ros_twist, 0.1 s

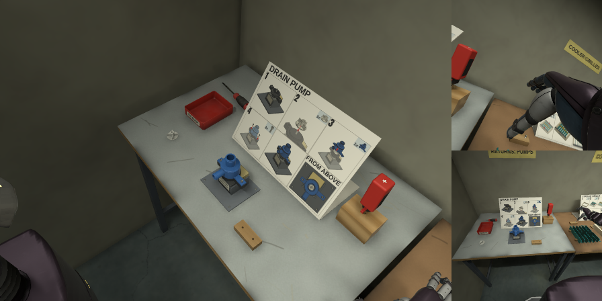R 661 -347 196, 63 18 -76, 78 -16 61, 81, tips 13 -10 103, 18 89 104, 3 90 105, -11 90 102, -24 88 86. Base. Camera 222 -296 891, 37 53 -77, 82 -58 0

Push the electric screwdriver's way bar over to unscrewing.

twist: {linear: {x: -0.034, y: 0.020, z: -0.031}, angular: {x: 1.39, y: 0.44, z: -0.36}}
gripper: {position: 0.081}
thumb: {thumb_x: 0.000, thumb_y: 0.000, thumb_z: 0.000}
index: {index_x: 0.000, index_y: 0.000, index_z: 0.000}
middle: {middle_x: 0.000, middle_y: 0.000, middle_z: 0.000}
ring: {ring_x: 0.000, ring_y: 0.000, ring_z: 0.000}
little: {little_x: 0.000, little_y: 0.000, little_z: 0.000}
cmd_vel: {linear: {x: 0.000, y: 0.000}, angular: {z: 0.00}}
